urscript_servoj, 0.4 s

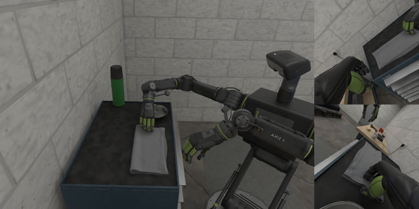R joints 124 90 -114 87 124 -70 -52, 428 -468 18, 9 10 -99, 69 71 14, 23, tips 15 25 125, 21 64 125, 4 64 125, -13 61 122, -27 65 109. L joints 106 10 -82 79 81 -62 32, 536 -119 133, 12 -12 -99, -71 68 -17, 28, tips 15 -25 124, 21 -68 126, 4 -68 125, -12 -69 122, -28 -71 109. Torso joints 349. Camera 1040 188 673, -61 -62 -49, -72 70 2
servoj([2.1559, 1.5703, -1.9899, 1.5227, 2.1630, -1.2206, -0.8998]) # right
rq_move(193) # right
set_thumb([0.015, 0.025, 0.125]) # right
set_index([0.021, 0.064, 0.125]) # right
set_middle([0.004, 0.064, 0.125]) # right
set_ring([-0.013, 0.061, 0.122]) # right
set_little([-0.027, 0.065, 0.109]) # right
servoj([1.8464, 0.1713, -1.4283, 1.3840, 1.4114, -1.0779, 0.5498]) # left
rq_move(180) # left
set_thumb([0.015, -0.025, 0.124]) # left
set_index([0.021, -0.068, 0.126]) # left
set_middle([0.004, -0.068, 0.125]) # left
set_ring([-0.012, -0.069, 0.122]) # left
set_little([-0.028, -0.071, 0.109]) # left
set_torso([0.349])

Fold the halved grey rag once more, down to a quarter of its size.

servoj([2.1449, 1.5830, -1.9963, 1.5289, 2.1979, -1.1824, -0.9291]) # right
rq_move(240) # right
set_thumb([0.015, 0.036, 0.125]) # right
set_index([0.021, 0.055, 0.126]) # right
set_middle([0.004, 0.055, 0.126]) # right
set_ring([-0.013, 0.052, 0.121]) # right
set_little([-0.027, 0.059, 0.109]) # right
servoj([1.8465, 0.1705, -1.4281, 1.3827, 1.4118, -1.0782, 0.5490]) # left
set_little([-0.027, -0.070, 0.109]) # left
